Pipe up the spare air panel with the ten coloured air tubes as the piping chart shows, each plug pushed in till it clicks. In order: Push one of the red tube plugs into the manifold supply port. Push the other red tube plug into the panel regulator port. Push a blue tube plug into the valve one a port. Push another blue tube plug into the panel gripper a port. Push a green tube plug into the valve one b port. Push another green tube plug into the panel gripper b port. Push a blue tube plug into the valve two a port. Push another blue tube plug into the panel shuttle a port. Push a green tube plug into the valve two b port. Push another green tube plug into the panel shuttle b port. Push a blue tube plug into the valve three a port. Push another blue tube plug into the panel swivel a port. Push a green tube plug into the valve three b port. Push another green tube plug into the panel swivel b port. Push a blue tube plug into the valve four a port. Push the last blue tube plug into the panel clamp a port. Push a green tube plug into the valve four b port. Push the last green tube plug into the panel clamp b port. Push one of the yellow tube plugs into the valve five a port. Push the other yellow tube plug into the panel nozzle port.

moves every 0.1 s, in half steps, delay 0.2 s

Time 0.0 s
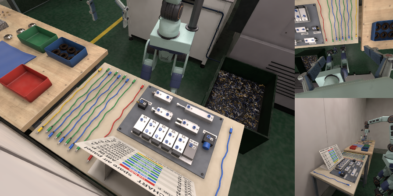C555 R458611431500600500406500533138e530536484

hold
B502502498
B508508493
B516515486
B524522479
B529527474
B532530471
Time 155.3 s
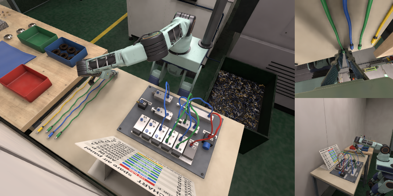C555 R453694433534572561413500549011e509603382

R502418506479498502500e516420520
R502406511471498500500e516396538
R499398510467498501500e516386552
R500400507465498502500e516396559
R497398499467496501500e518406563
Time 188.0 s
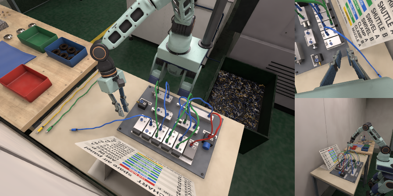C555 R473665345520592468445483418022e527557405

R436498490514482532500
R434500489516482530500e509526467
R436500490516482530500e508528466
R446502491512484525500e507522474
R457502493509488520500e504518481
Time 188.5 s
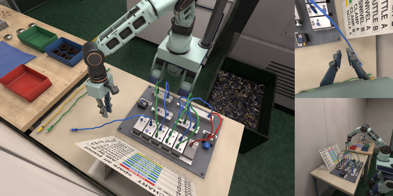C555 R456664343498599483465484408022e528563398

R475502495503494512500
hold
hold
R502500499500500500500
hold
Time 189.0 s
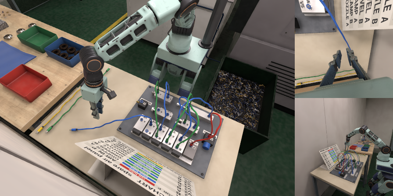C555 R450664342489599487472484405022e528565395

R491504497503498505500
R472512495506496513500
R453522488512492521500
R437530485516490528500
R427534484517488532500
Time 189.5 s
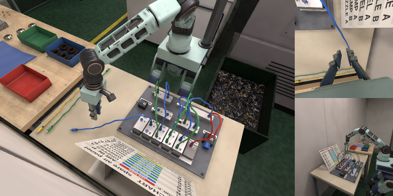C555 R444667341481598491477487404022e528569392

R423534487517488532500
R422536488517488532500
R421542486516488530500e493576461
R436544488511492524500e492570470
R459548494505496514500e491552480
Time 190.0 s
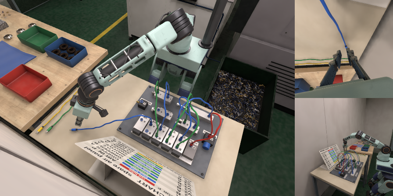C555 R424677337456590503489498401022e526587381

R480536499502498506500
R493518500
hold
hold
hold
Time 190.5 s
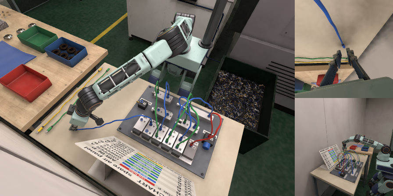C555 R418685336450586505492501400022e524595378

R497518499499494498500
R494536499498490497500
R491542501
R492532498499496498500
R496518501
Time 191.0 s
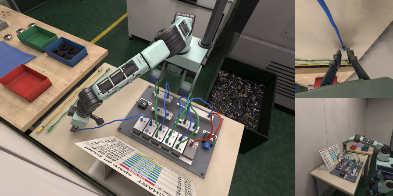C555 R417690336451587502496500400022e522596379

hold
hold
R501498497500500500478
hold
R500500500
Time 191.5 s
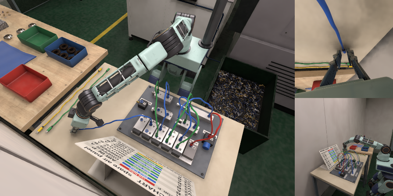C555 R417693336452587501497500400020e520597379

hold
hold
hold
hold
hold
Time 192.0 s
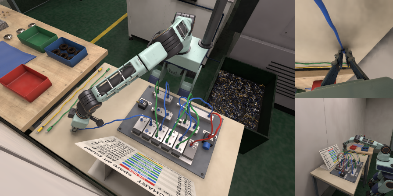C555 R417693336451587501497500400011e520597379

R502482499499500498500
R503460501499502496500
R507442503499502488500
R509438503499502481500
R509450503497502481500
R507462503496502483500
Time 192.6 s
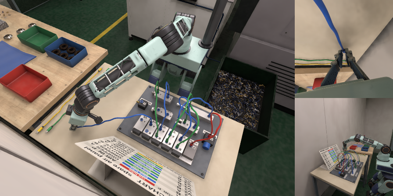C555 R418684336456590501496499400012e518591382

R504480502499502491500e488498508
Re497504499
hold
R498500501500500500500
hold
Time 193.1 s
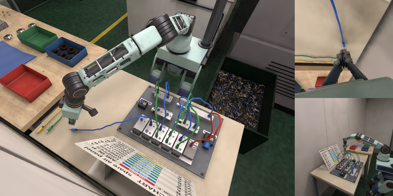C555 R419677337465594500494498400000e515589385

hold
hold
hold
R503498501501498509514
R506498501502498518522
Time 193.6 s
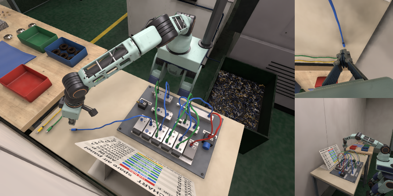C555 R419677337465594500494498400000e515589385

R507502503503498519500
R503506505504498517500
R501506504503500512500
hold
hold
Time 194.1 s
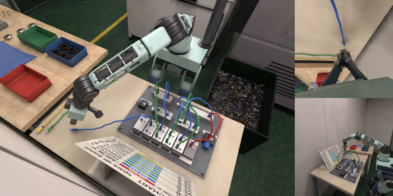C555 R420678338453588502497500400000e524587381

hold
hold
hold
R495522496500502500500
R488544493500504500500
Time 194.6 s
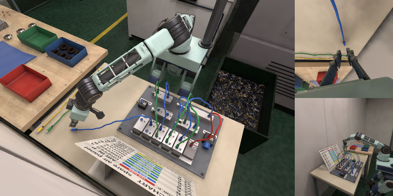C555 R420678337452588502496500400022e525587381

R484556491500504500500e483548485
R484552491500504500500
R488544496
R493536500498502501500
R497518499
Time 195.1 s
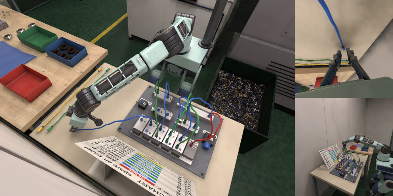C555 R417690336452588504493501400022e520598378

hold
R500500500
R500500500500500500478
hold
hold
hold
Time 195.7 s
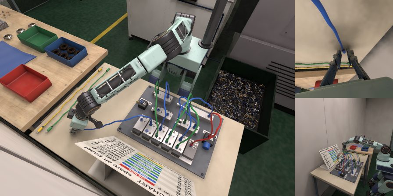C555 R416693336452587504492500400019e520600378

hold
hold
hold
hold
R501482502501500497500
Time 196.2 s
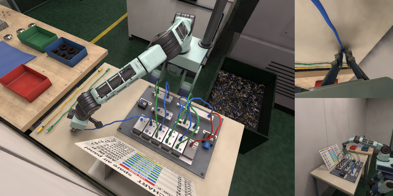C555 R416693336452587504492500400011e520600378

R501462502499500496500
R505446504498500489500
R509440503497502481500
R509448503498502479500
R509464503499502484500
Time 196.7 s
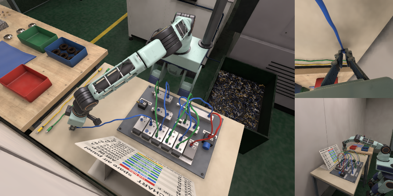C555 R417684336457590503492499400011e517593382

R506480501499502491500
hold
hold
hold
hold
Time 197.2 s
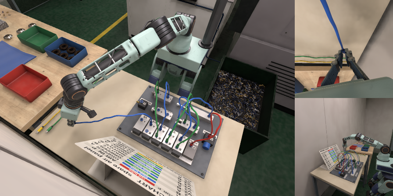C555 R419677337466594503490499400011e513591385

R526492507498500489500e509484503
R556484511495502479500
R579474517494504473500
R591474521495504467500
R597474522496504462500
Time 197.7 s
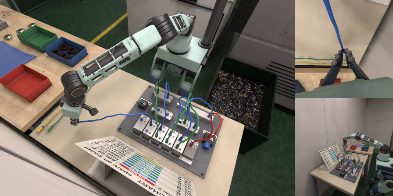C555 R429674339477597500489497401011e516584387

R594476521496504462500
R591478521496504462500
R596480520495504460500e501470523
R594484518495504460500e500476522
R594486518494504463500e498476523
